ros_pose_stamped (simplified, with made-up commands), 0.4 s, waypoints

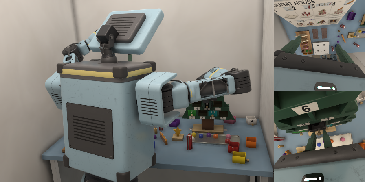R 569 -208 179, 50 16 -85, 31 -95 0, 22. L 480 296 415, 0 0 -100, 0 -100 0, 110. Base. Camera -937 -794 765, 78 55 -28, 55 -83 -8
right_pose: {position: {x: 0.5685, y: -0.2078, z: 0.1792}, orientation: {x: -0.949, y: -0.151, z: -0.272, w: 0.043}}
right_gripper: {position: 0.0224}
left_pose: {position: {x: 0.4796, y: 0.2963, z: 0.4151}, orientation: {x: 1.000, y: 0.001, z: 0.000, w: 0.000}}
left_gripper: {position: 0.1100}
base: {forward: 0.0000, left: 0.0000, turn_left: 0.000}

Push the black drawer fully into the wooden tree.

right_pose: {position: {x: 0.5769, y: -0.2049, z: 0.1791}, orientation: {x: -0.949, y: -0.151, z: -0.271, w: 0.043}}
left_pose: {position: {x: 0.4799, y: 0.2965, z: 0.4148}, orientation: {x: 1.000, y: 0.001, z: 0.000, w: 0.000}}
base: {forward: 0.0002, left: 0.0000, turn_left: 0.000}
